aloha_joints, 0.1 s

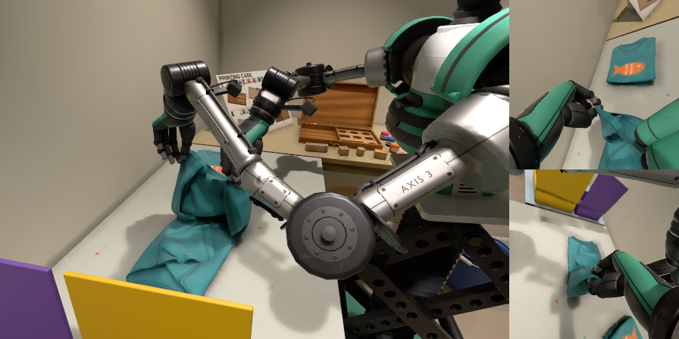R joints 79 23 -80 110 53 -67 35, 427 104 146, 0 0 -100, 61 79 0, 0, tips 19 47 122, 20 60 126, 5 54 124, -13 50 122, -28 52 109. L joints 54 25 -33 94 53 -82 -8, 576 86 169, 0 0 -100, -70 71 0, 0, tips 15 -52 119, 28 -52 125, 4 -51 123, -12 -49 122, -27 -51 109. Torso joints 235. Base. Camera 307 592 438, 17 -87 -47, -98 -22 5
[0.946, 0.440, -0.582, 1.633, 0.921, -1.436, -0.133, 0.00, 0.015, -0.052, 0.119, 0.028, -0.052, 0.125, 0.004, -0.051, 0.123, -0.012, -0.049, 0.122, -0.027, -0.051, 0.109, 1.371, 0.405, -1.402, 1.924, 0.932, -1.161, 0.610, 0.00, 0.019, 0.047, 0.122, 0.020, 0.060, 0.126, 0.005, 0.054, 0.124, -0.013, 0.050, 0.122, -0.028, 0.052, 0.109, 0.235, 0.000, 0.000, 0.000]

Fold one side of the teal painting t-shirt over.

[0.940, 0.440, -0.583, 1.637, 0.918, -1.432, -0.132, 0.00, 0.020, -0.073, 0.107, 0.020, -0.038, 0.117, 0.004, -0.046, 0.120, -0.012, -0.050, 0.122, -0.028, -0.051, 0.109, 1.370, 0.409, -1.402, 1.927, 0.932, -1.160, 0.608, 0.00, 0.020, 0.073, 0.107, 0.020, 0.036, 0.116, 0.005, 0.047, 0.121, -0.013, 0.050, 0.122, -0.028, 0.052, 0.109, 0.235, 0.000, 0.000, 0.000]
